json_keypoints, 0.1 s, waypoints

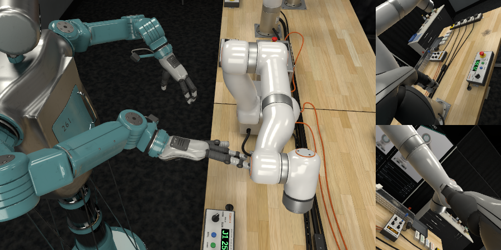R 546 -211 1414, 46 -7 -88, 87 -12 47, 30, tips 55 104 74, 27 144 97, 4 154 102. L 409 180 1328, 0 0 -100, -86 50 0, 96, tips 15 12 123, 21 -105 124, 4 -106 125. Camera 568 -720 2088, -10 70 -71, 99 11 -2
{"right": {"points": [490.6, -203.3, 1520.4, 524.5, -208.5, 1402.7, 568.2, -214.4, 1426.2], "thumb": [55.5, 103.7, 74.2], "index": [26.8, 143.7, 97.1], "middle": [4.3, 153.6, 102.1]}, "left": {"points": [408.7, 180.2, 1448.2, 358.8, 209.2, 1328.0, 459.2, 151.0, 1328.4], "thumb": [15.1, 12.1, 122.7], "index": [21.4, -105.1, 124.5], "middle": [4.1, -106.4, 125.5]}}

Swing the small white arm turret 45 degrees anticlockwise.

{"right": {"points": [537.9, -224.6, 1520.1, 571.9, -226.6, 1402.3, 616.4, -229.8, 1426.1], "thumb": [56.2, 103.2, 74.4], "index": [26.0, 143.7, 96.9], "middle": [4.1, 155.4, 100.4]}, "left": {"points": [409.6, 179.7, 1447.8, 359.6, 208.8, 1327.7, 460.0, 150.6, 1327.9], "thumb": [15.1, 12.5, 123.5], "index": [21.3, -105.4, 124.7], "middle": [4.1, -106.6, 125.5]}}
